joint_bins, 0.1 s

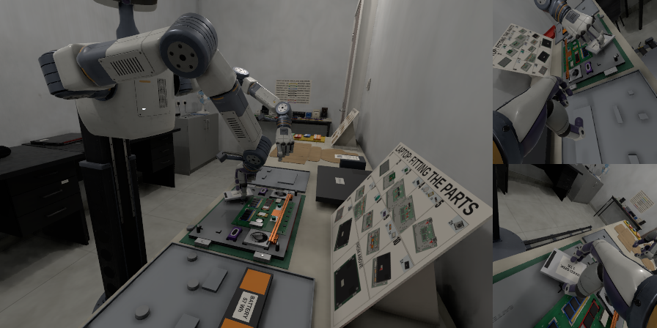R joints 103 -1 -145 86 12 36 63, 417 70 31, -8 8 -99, -52 85 11, 53, tips 15 11 124, 23 73 125, 6 86 126, -10 43 56, -22 42 51. L joints 106 67 -131 96 -46 45 107, 495 323 91, 0 0 -100, -27 96 0, 34, tips 15 -13 109, 15 -80 110, 6 -44 75, -10 -40 66, -21 -39 60. Torso joints 714. Base. Camera 693 -665 380, -32 90 -30, 94 34 3

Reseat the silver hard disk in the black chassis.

123 126 134 119 111 139 133 102 128 128 128 128 128 128 128 128 128 128 128 128 128 128 128 128 128 128 128 128 128 128 89 128 128 128 128 128 128 128 128 128 128 128 128 128 128 128 128 128 128 128
